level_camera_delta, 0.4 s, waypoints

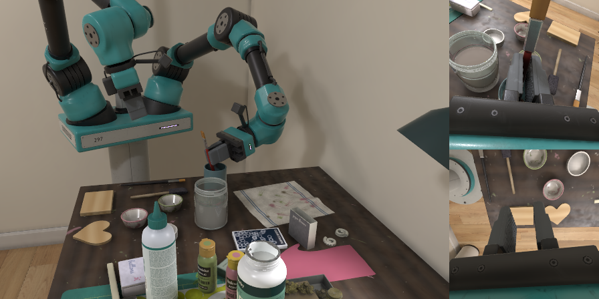R -203 239 850, 25 97 9, 34 0 -94, 25. L -28 363 881, -80 26 -55, -56 0 83, 8. Camera 1258, 0 37 93, 100 -1 0

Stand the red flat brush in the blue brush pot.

R501501500501500500500 L500506500500500500512
